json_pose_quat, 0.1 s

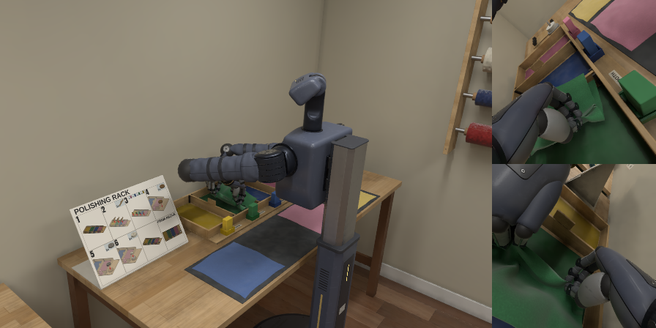R 606 -56 40, 0 1 -100, -2 100 1, 0, tips 18 38 123, 23 52 124, 6 45 124, -11 43 56, -22 42 51. L 456 -62 40, 0 0 -100, -2 100 0, 0, tips 18 -41 122, 23 -55 124, 5 -45 125, -10 -43 56, -22 -42 51. Base. Camera -773 1369 1009, 59 -71 -38, -76 -65 4
{"right": {"position": [0.606, -0.056, 0.040], "rotation": [0.000, 0.011, -1.000, -0.003], "gripper": 0.000, "thumb": [0.018, 0.038, 0.123], "index": [0.023, 0.052, 0.124], "middle": [0.006, 0.045, 0.124], "ring": [-0.011, 0.043, 0.056], "little": [-0.022, 0.042, 0.051]}, "left": {"position": [0.456, -0.062, 0.040], "rotation": [0.001, -0.010, 1.000, -0.001], "gripper": 0.000, "thumb": [0.018, -0.041, 0.122], "index": [0.023, -0.055, 0.124], "middle": [0.005, -0.045, 0.125], "ring": [-0.010, -0.043, 0.056], "little": [-0.022, -0.042, 0.051]}, "base": [0.000, 0.000, 0.000]}

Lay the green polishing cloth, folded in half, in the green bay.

{"right": {"position": [0.606, -0.042, 0.036], "thumb": [0.018, 0.058, 0.115], "index": [0.021, 0.043, 0.120], "middle": [0.005, 0.035, 0.118], "ring": [-0.011, 0.044, 0.055], "little": [-0.021, 0.041, 0.051]}, "left": {"position": [0.456, -0.049, 0.035], "thumb": [0.018, -0.059, 0.114], "index": [0.022, -0.046, 0.120], "middle": [0.005, -0.035, 0.118]}}
